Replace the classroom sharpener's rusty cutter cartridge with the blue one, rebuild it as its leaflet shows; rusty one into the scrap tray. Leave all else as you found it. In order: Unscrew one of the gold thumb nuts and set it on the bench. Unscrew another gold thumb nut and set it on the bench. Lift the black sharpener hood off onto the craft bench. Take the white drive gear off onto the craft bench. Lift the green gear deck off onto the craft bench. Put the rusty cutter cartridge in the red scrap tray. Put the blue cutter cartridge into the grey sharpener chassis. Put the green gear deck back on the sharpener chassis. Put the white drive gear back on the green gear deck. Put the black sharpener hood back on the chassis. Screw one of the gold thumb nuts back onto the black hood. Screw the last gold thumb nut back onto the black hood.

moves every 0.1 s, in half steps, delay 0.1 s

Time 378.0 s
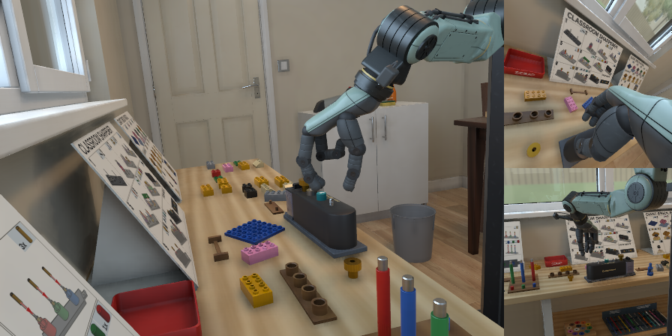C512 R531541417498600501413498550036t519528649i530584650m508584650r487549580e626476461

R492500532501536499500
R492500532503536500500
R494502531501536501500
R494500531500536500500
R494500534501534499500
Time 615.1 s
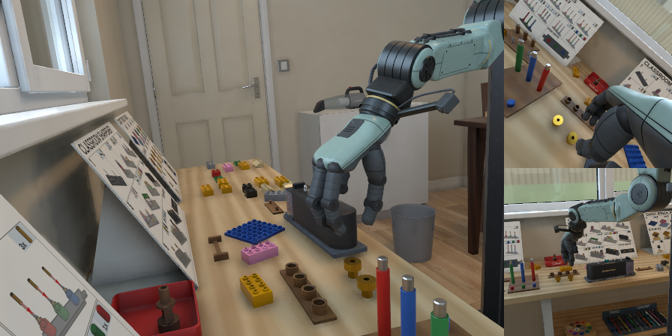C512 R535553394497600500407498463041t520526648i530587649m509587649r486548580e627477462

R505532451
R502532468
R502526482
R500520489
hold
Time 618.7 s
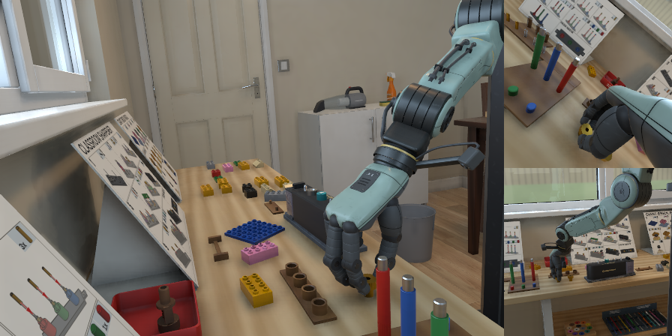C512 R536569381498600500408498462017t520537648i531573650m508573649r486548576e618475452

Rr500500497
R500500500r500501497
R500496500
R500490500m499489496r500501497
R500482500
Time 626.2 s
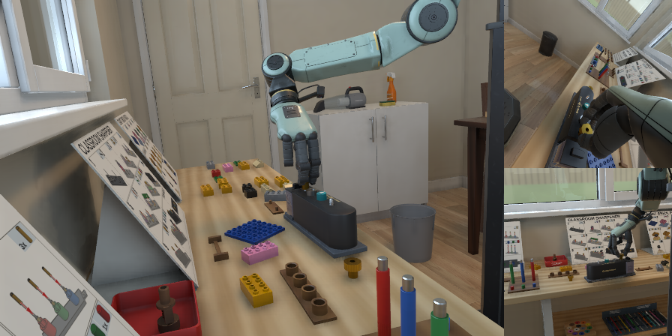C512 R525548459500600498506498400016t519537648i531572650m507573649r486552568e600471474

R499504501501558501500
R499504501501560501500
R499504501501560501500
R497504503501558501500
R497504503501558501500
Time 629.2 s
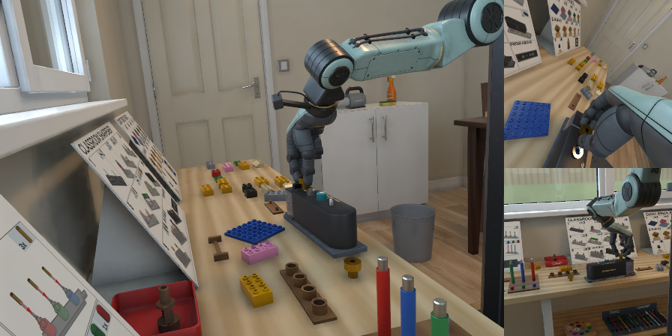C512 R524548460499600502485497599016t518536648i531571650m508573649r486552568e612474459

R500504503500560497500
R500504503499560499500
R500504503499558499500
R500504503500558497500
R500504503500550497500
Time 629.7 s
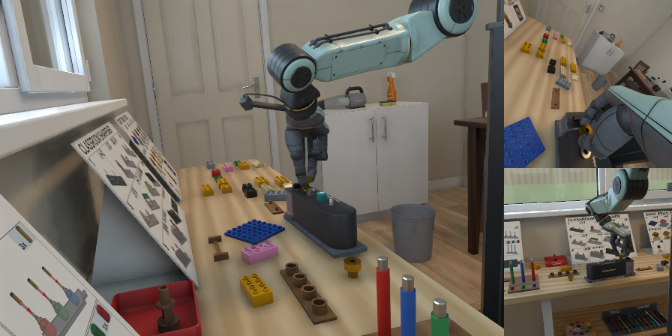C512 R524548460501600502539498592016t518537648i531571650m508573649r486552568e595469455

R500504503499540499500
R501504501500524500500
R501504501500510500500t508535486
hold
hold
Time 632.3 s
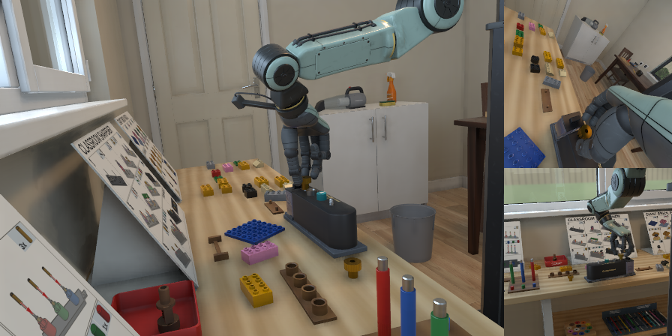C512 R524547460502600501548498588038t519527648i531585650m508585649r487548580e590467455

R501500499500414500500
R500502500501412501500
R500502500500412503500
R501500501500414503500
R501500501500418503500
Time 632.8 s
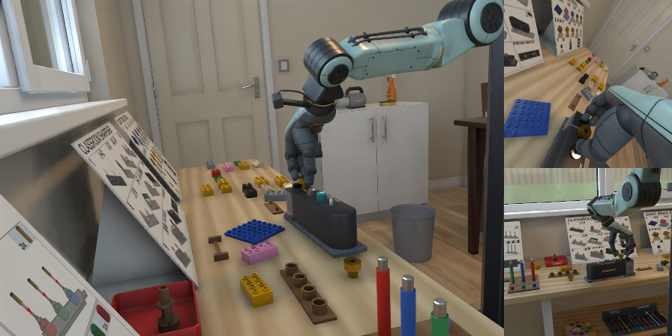C512 R524548460501600502469498595038t519527648i531585650m508585649r487548580e614475460

R500500500500420503500
R500500500499426501500
R500500500499436501500
R500500500500440503500
R500500500500444503500
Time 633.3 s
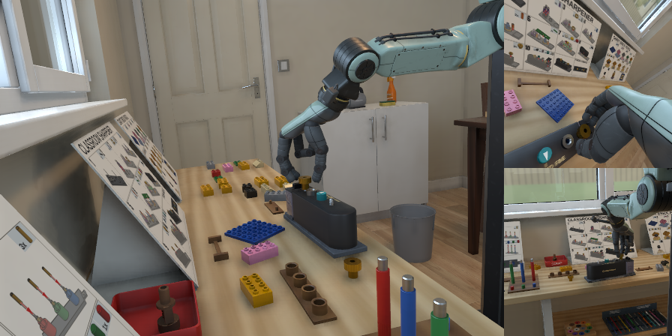C512 R524547459500600502415498553038t519527648i531585650m508585649r487548580e633477467

R500500500499450501500
R500500500499454501500
R500500500499456501500
R500500500499456501500
R500500500499456501500
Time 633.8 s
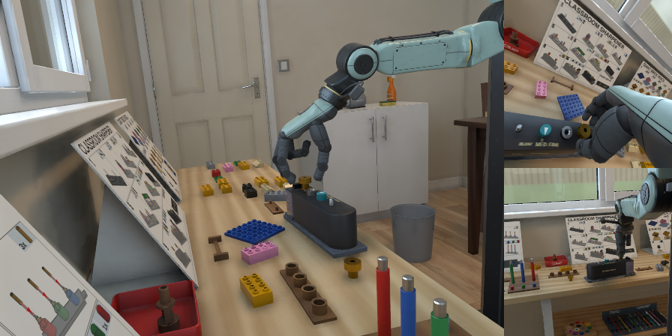C512 R524547459498600502400498509038t519527648i531585650m508585649r487548580e639477468

R500500500500456500500
R500500500499456499500
R500500500499454499500
R499500501499454501500
R499500501499454501500
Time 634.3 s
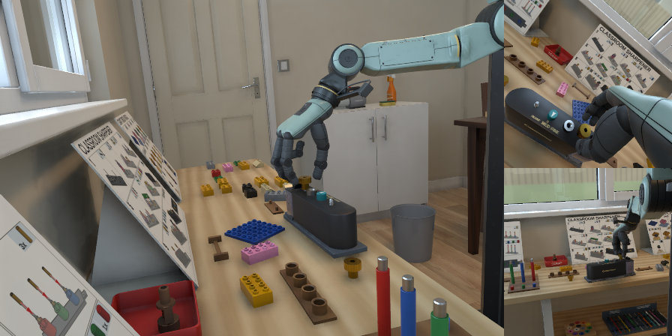C512 R524547459498600500406498466038t519527648i531585650m508585649r487548580e637477467

R500500500500448500500
R500500500501442499500
R500500500501440499500
R499500501499434499500
R500500503499426499500
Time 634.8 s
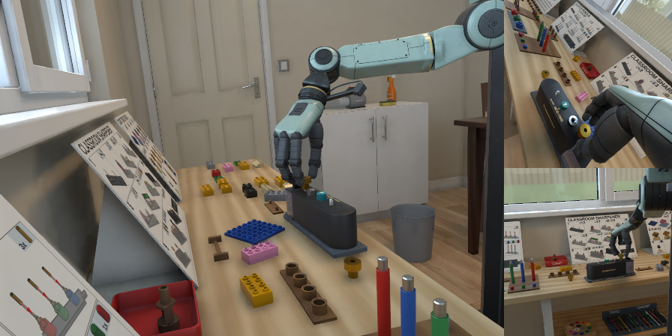C512 R524547459497600499436497423038t520527648i531585650m508585649r487548580e626477469

R500500500500420497500
R500500500500416497500
R500500500501414499500
R500500500501412499500
R500500500501412496500
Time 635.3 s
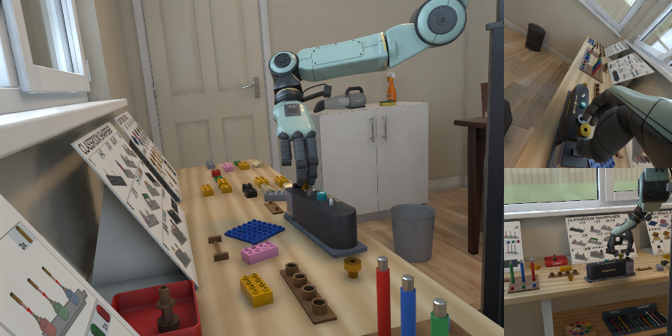C512 R524548459498600497509497400038t520527648i531585650m508585649r487548580e603472474

R500498500501414496500
R500498500501426499500
R501500501501442499500
R501502501503464497500
R500504503
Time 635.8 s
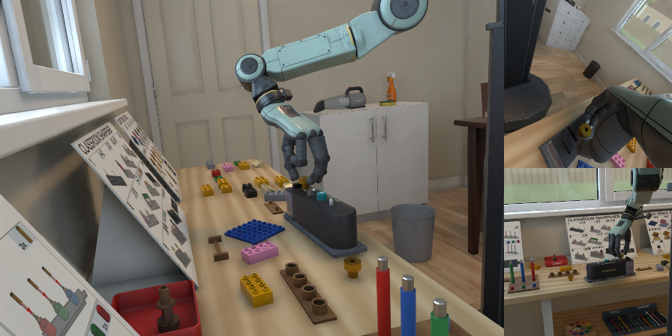C512 R525548459501600497569497428038t520527648i531585650m508585649r487548580e582463473

R500506503501498499500
hold
R500500500
hold
Rt500499500m500501500
Rt500503500i500496500m500497500
Ri500495500m500496500
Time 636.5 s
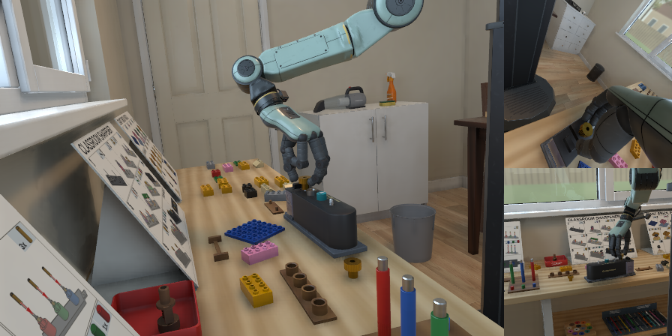C512 R525548460501600498571497430039t519527648i531585650m508585649r487548580e579461472

Rt500504500i500495500
Rt500503501i500495500m500496501
Rt500503501i500495500m500496501
Rt500504500i500495500m500495500
Rt500505500i500497500m500499500
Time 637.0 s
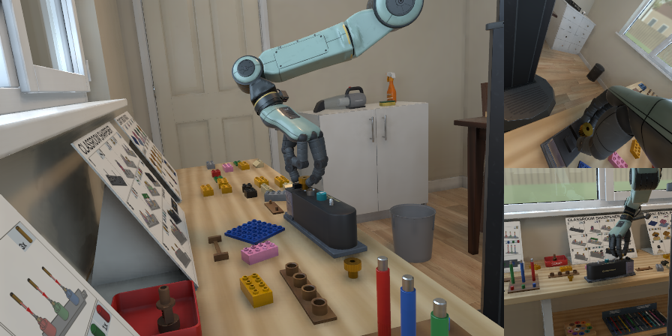C512 R525548460501600498571497430027t520532649i531577650m508579650r487548580e579461472

Rt500505500i500500499
Rt500505500i500501500
Rt500501499i500498499m500498499
Rt501514495i498489497m500491496r500500498
Rt502527490i497483495m499484494r500500496
Rt503530488i497483494m499484493
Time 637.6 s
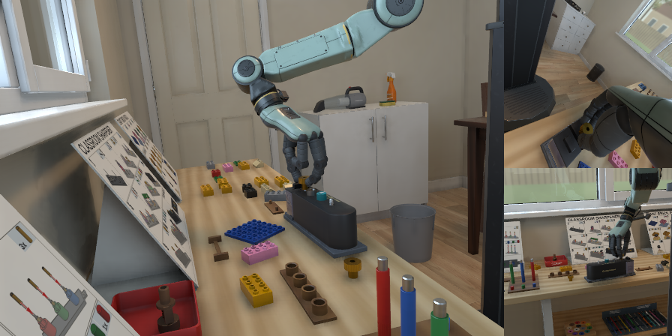C512 R525549460502600498571497430019t520538648i531575650m508577650r487548578e579461472

Rr500500496
Rt503531488i498483494m500485494r500500497
Rr500500497
Rr500501497
hold
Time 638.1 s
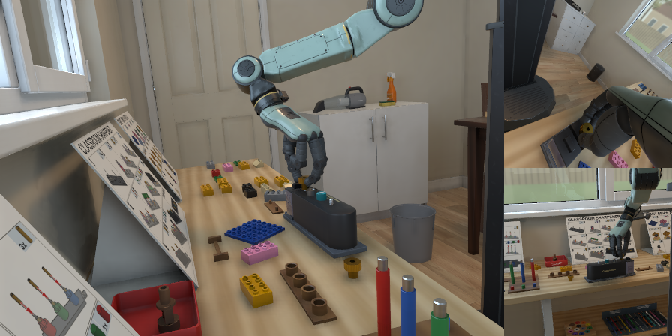C512 R525549460502600498571497430017t520539648i532574650m508576650r487549573e579461472

Rm499484493r500501497
R500500500500508500500
R500500500500520500500r500501498
R500498500500534500500
R499500499501548501500r500502498
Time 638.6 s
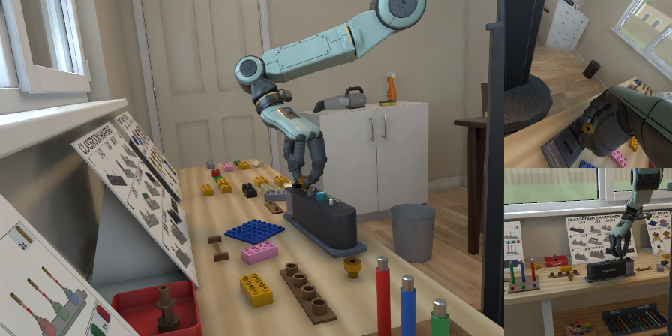C512 R525549460502600498564497423016t518539648i532573649m508576650r486550569e581462473

R499500499500556503500
R500498500499558501500t506532487
R500500500500556500500t506534485i496482493m499483492
R499500499500556500500
R499498499500558503500t506533486
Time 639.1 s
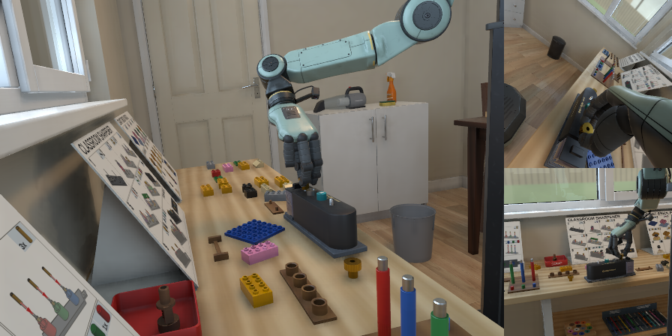C512 R525549460501600498516498401016t519539648i532573649m508576649r486552567e595469474

R500500500500558503500
R497500500500558503500
R497500500500556500500
R497500500500556500500
R497500500501558501500
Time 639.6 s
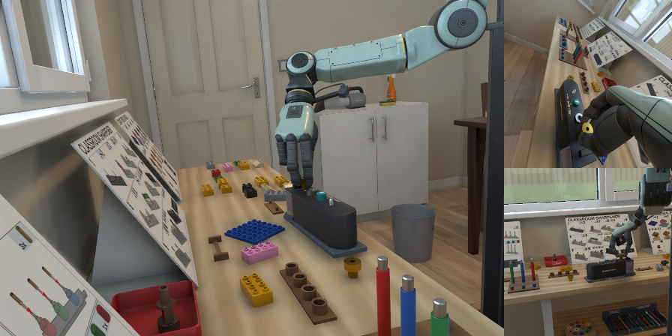C512 R525549459499600498462498408016t520539648i532573650m507575649r486552567e613475472

R499500501501558501500
R499500501500556503500
R497500500501556501500
R497500500501558501500
R497500500501556501500t504534485m500485493
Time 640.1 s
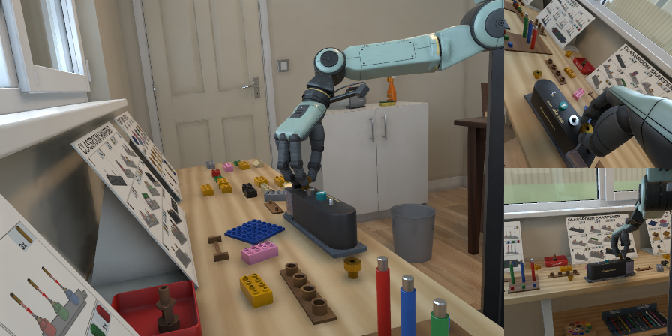C512 R525549459499600499419498442016t520539648i532573650m507575649r486552567e629477468

R497500500501550501500
R497500500501546501500
R497500500501544501500
R499500501501544501500
R499500501501542501500
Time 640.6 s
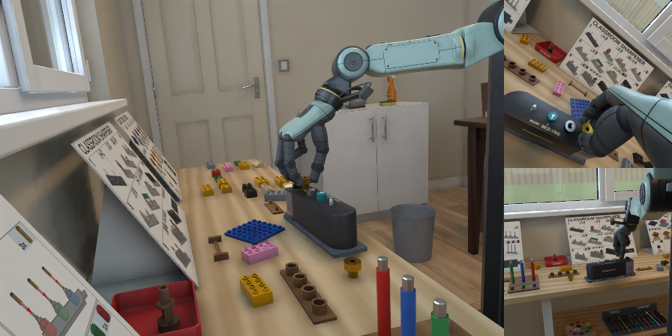C512 R524549459498600500401498484016t520539648i532573649m508575649r486552567e638477467

R497500500503542500500
R497500503501542499500
R497500503501544499500
R499500501503546500500
R499500501503548500500
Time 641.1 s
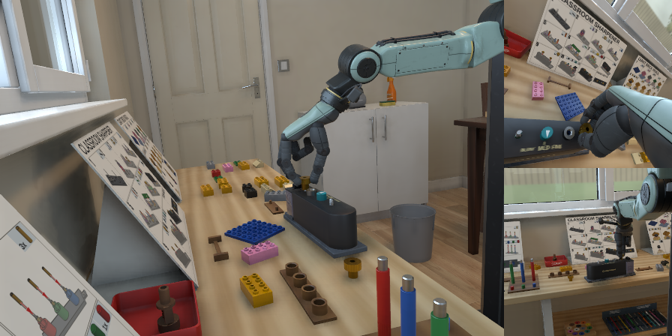C512 R524549459498600501403498526016t520539648i532573649m508575649r486552567e639477468

R497500503501550499500
R497500503501554499500
R499500501501556499500t505535485m499486494
R497500503501558499500
R497500503501558496500
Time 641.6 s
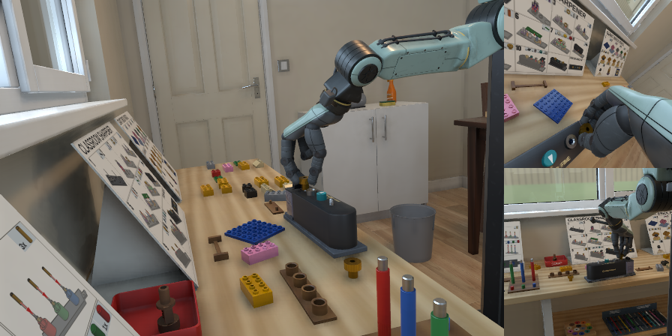C512 R524549459497600501428497569016t519539648i531573649m508575649r486552567e632477467

R499500504501558496500
R499500504503558497500
R500500503503558497500
R500500503500558497500
R499500504500558497500
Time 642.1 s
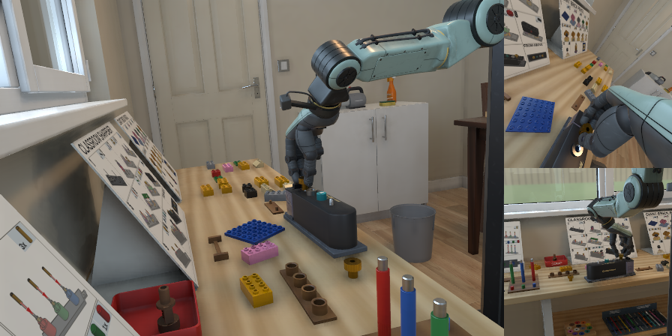C512 R524549459499600502475498597016t519539648i531573649m507575649r486552567e617476461

R500500503501558496500
R500500503501558496500
R500500503500558497500
R501500504500558497500
R501500504500558497500
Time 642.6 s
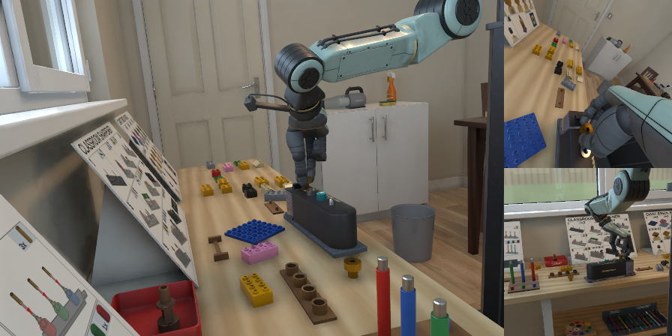C512 R523549459500600502529498596016t518539648i531572649m507575649r486552567e600471456

R500500503499554496500
R500500503499544496500
R500500503500530497500
R501500501500514497500t508534485i496482493
R501500501500504497500
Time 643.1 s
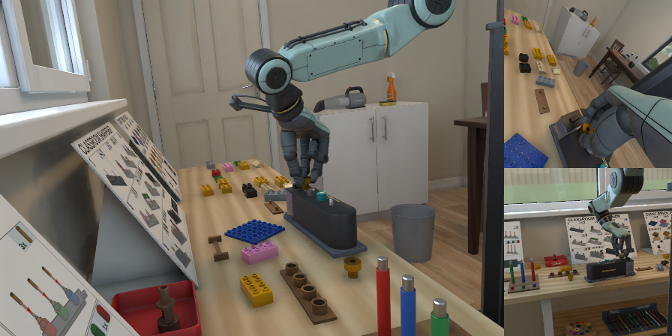C512 R523549460501600502564498577016t518539648i531572649m507576649r486552567e586465454

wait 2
Rt505523492i498488496m500490496
Rt501506498i500497499m500498499
Rt500499500i500501500m500501500
hold
R501500501i499501500m500501500
Rt501500500m500501500
Rt501497500i500503500m500504500
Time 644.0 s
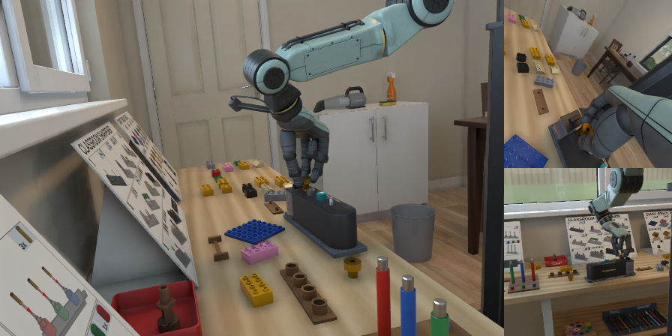C512 R524549460502600502565497576021t518536648i531575650m507577649r486552567e585464454

Rt501492500i500508500m500508500r500498505
Rt501490500i500509500m501508500r500497507
Rt501494500m501504500r500497508
Rt500499500m501500500r500499507
Rr500500505
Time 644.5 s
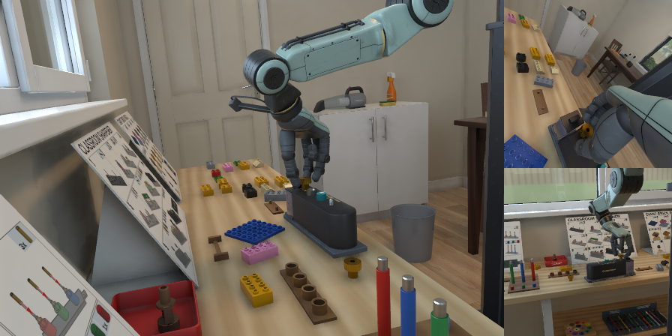C512 R524549460502600502565497576039t519527648i530584650m508586649r487548575e585464454

Rr500500503
hold
hold
R501496501
R501492501500498500500
R501496501500482500500
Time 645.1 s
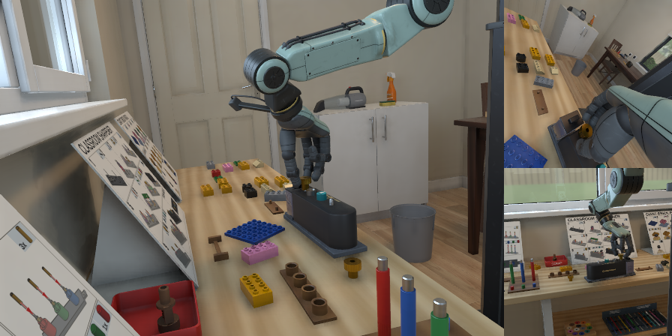C512 R524548460502600502564497576038t519528648i530585650m508585649r487548579e586464454

R501500499500462500500
R501500499500440500500
R501500499500422500500
R503500500499414501500
R503500500500414503500
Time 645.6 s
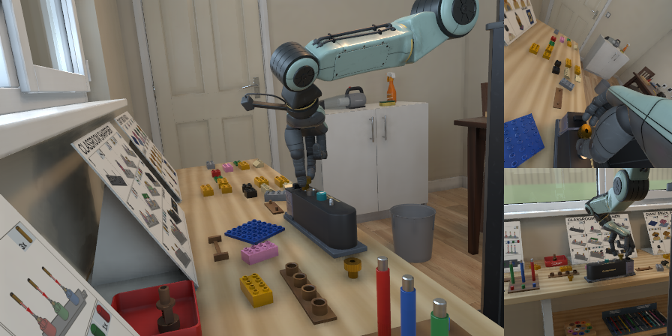C512 R524548460502600502518498598038t519528648i530585650m508585649r487548579e598470455

R500500500500412503500
R500500500501414501500
R500500500500418503500
R500500500500420503500
R501500501500426503500
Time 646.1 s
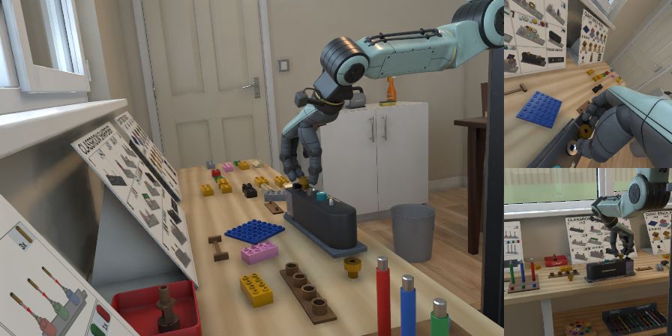C512 R523548460500600503441498581038t519528648i530585650m508585649r487548579e623476464

R501500501499436501500
R500500500499442501500
R499502499499446501500
R500502500499450501500
R500500500499454501500
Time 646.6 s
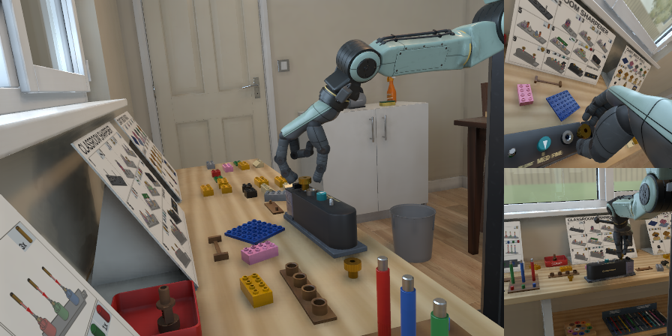C512 R524548459499600502406498535038t519528648i530585650m508585649r487548579e636477468

R501500501499456501500
R500500500499456501500
R500500500499456501500
R500500500499456501500
R500500500499456499500
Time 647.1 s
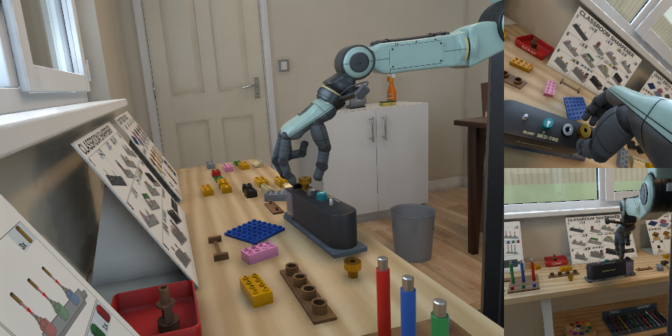C512 R524548459497600501400498492038t519528648i530585650m508585649r487548579e639477468

R499500501499456499500
R499500501500454500500
R500500500500452500500
R500500500500450500500
R500500500500444500500
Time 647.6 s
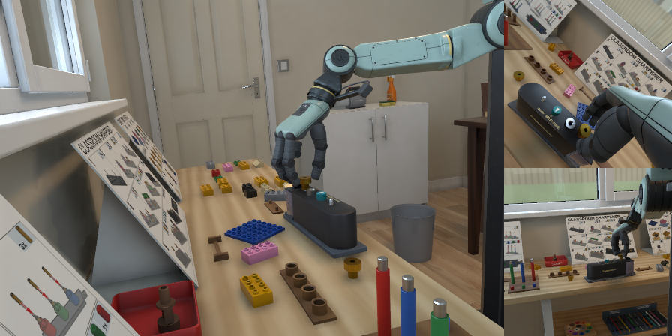C512 R524548459497600500413498450038t519528648i530585650m508585649r487548579e634477467

R500500500499440499500
R499500501499434499500
R500500503500426500500
R500500500501420499500
R500500500500416497500
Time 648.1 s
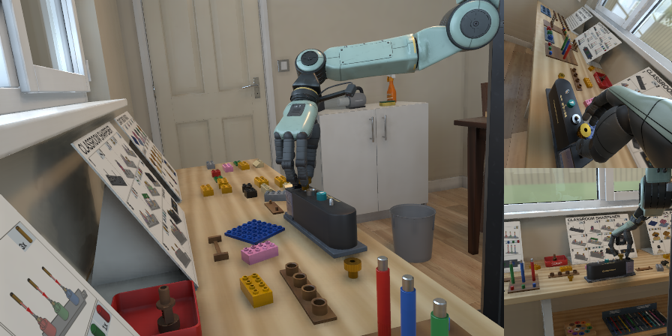C512 R524548459497600498460497409038t519528648i530585650m508585649r487548579e618476471

R499500501500414497500
R499500501500414497500
R500500500503412497500
R501498499503412497500
R501498499501422499500
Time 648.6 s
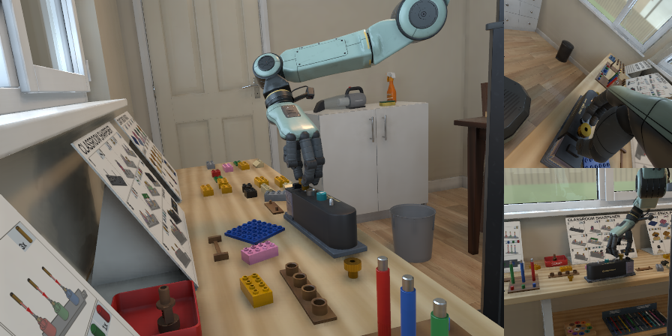C512 R525548459499600497540498408038t519528648i530585650m508585649r487548579e593468474

R500500500501442499500
R500502503503464497500
R500504503501484499500
R500506503501496499500
hold
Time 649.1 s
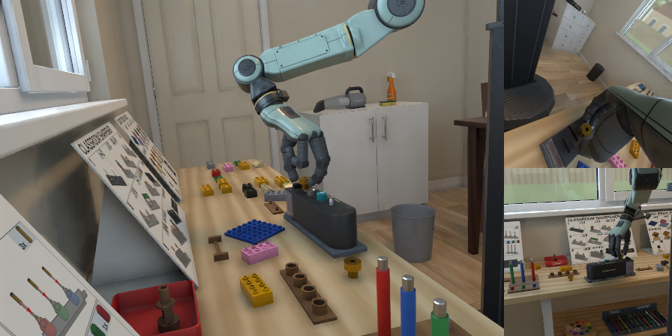C512 R525549460501600497572497430038t519528648i530585650m508585649r487548579e580462472

hold
hold
Rt500502500i500497500m500498500
Rt500504500i500496500m500496500
Ri500496500
Rt500503500i500496500m500496500
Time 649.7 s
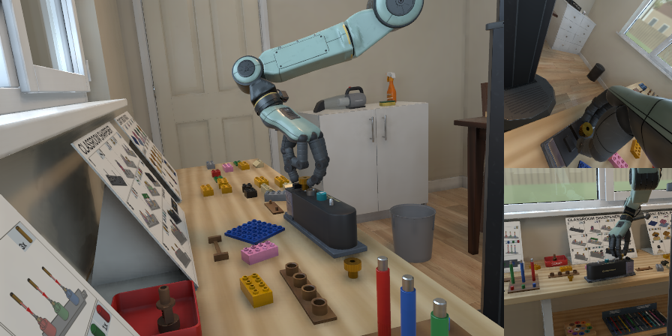C512 R525549460501600498572498430032t519530648i530582650m508582649r487548579e579461472

Rt500503500i500496500m500496500
Ri500496500m500496500
Rt500503500i500496500m500501500
Rt500503500i500498500
Rt500503500i500501500
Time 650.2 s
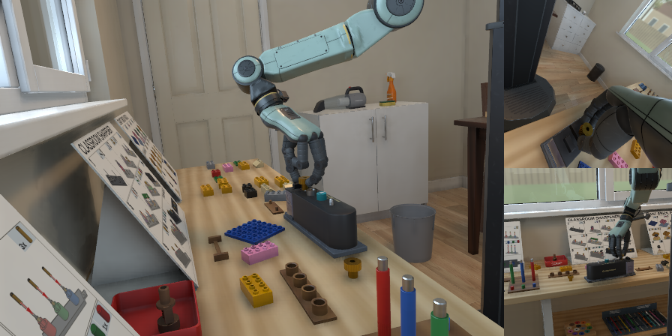C512 R525549460501600498572498430024t520534648i531577650m508579649r487548579e579461472

Rt500503501
Rt500503501
Rt500504499i500497499m500498500
Rt501512496i499492498m499494498r500500497
Rt501516495i499491498m499493498r500500496
Rt501517494i499491497m500493497
Rt502520493i499490497m500492497r500500497
Rt502523491i498488496m500490496r500500497
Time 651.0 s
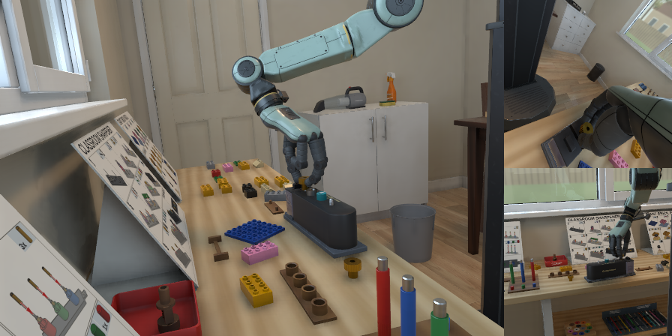C512 R525549460501600498572498430019t520539648i531576649m508578649r487548575e579461472

Rt502523491r500500497
Rt502525491i498487496m499489496r500501497
R500498497500506500500t503529489i498485495m499487495r500501497
R500498497500518500500i497484495m499486495r500501497
R500498500500534500500t503533486i497483494m500485494r500501497
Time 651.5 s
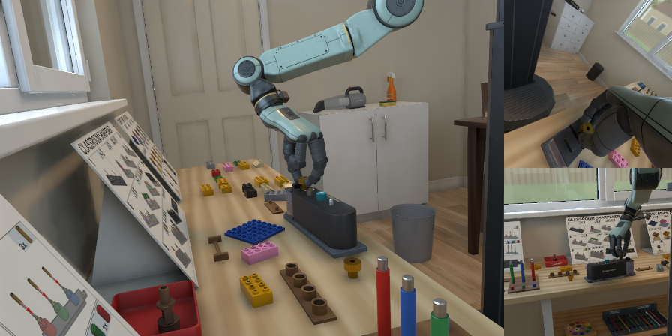C512 R525549460501600498569498428017t520539648i531575649m507577649r487549570e580462472

R500498500499548501500t503534485r500501498
R500498500499556501500r500502499
R500498500500558500500
R499498499501558501500
R500500497500558503500
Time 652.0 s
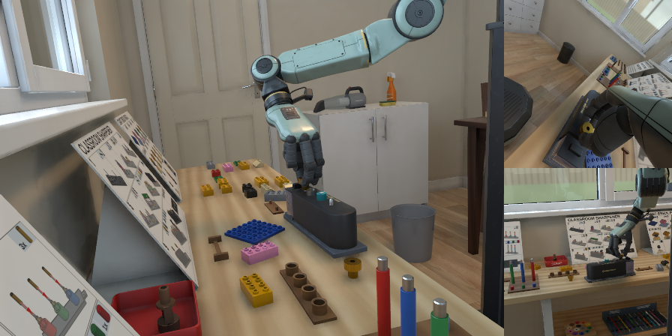C512 R525549460501600498528497404017t519540648i532575649m508578649r487552568e591468475

R500500497499556501500t504530488i496485495m499486494r500500499
R499500499500556500500t504527490i497487496m499488495
R499498499501558501500t505530488i497485495m499486494
R499500499501558501500t505534486i497482494m500484494
R499500499500558503500
